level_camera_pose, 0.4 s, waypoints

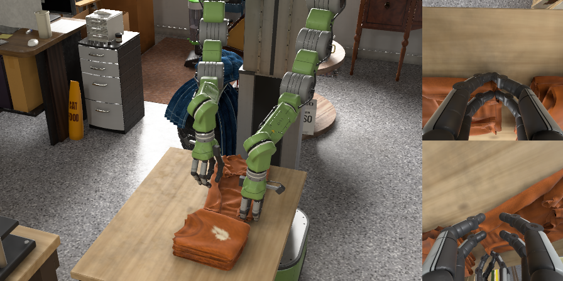R 0 946 1366, 8 99 -8, 63 2 77, 23, tips 19 -20 147, 18 19 147, -18 20 147, -18 -20 147. L 134 1001 1253, -5 100 1, -33 0 -94, 0, tips 19 3 147, 18 -6 148, -18 -4 145, -18 11 147. Base. Camera 1024, 0 50 86, 100 -1 0
R500736592508599492563502577023t500500500i500500500m500500500r500500500 L533750563495600501467500406000t500500500i500500500m500500500r500500500 B500500500

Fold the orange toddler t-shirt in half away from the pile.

R506736603508599488579501562025t500499500 Lt500471481i500540471m500534476r500462475
